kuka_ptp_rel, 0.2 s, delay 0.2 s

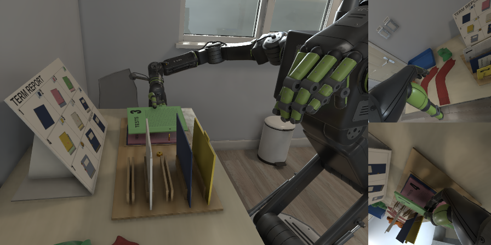R joints 50 71 -64 72 -41 71 -95, 480 -351 82, 24 97 3, 0 3 -100, 0, tips 16 38 125, 23 53 125, 7 54 124, -10 44 56, -22 42 50. L joints 87 60 -43 112 77 -108 42, 443 297 342, 0 0 -100, -100 0 0, 96, tips 15 12 123, 21 -106 124, 4 -106 125, -13 -107 122, -28 -104 102. Torso joints 333. Base. Camera 760 540 466, -38 -82 -43, -92 39 6

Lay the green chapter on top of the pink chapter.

R: PTP_REL {A1 -0.66, A2 -0.09, A3 -0.01, A4 0.25, A5 0.69, A6 -0.79, A7 -0.04}
R: GRIP(0.1)
